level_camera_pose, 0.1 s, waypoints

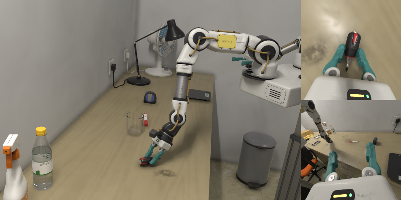R 514 390 1743, -93 7 -37, -37 -2 93, 72. L 53 670 1124, -48 83 -28, -51 0 86, 26. Camera 691, 3 35 94, 100 -8 0
R628598686407507463463498593072 L513667531452583472449500586026

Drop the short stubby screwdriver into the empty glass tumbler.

R629597686407507463463497593072 L512655534452583471449500586000
